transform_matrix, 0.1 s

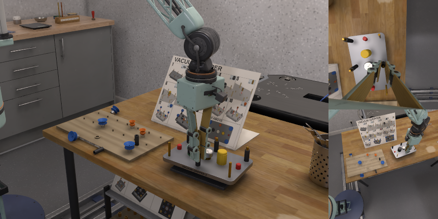R 941 315 98, 0 0 -100, -17 -99 0, 15. Base. Camera 1532 -524 650, -61 70 -37, 75 66 0
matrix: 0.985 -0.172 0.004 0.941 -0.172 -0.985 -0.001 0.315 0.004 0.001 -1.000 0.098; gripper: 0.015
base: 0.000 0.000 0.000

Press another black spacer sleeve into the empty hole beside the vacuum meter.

matrix: 0.985 -0.172 0.005 0.941 -0.172 -0.985 -0.001 0.315 0.005 0.000 -1.000 0.094; gripper: 0.007
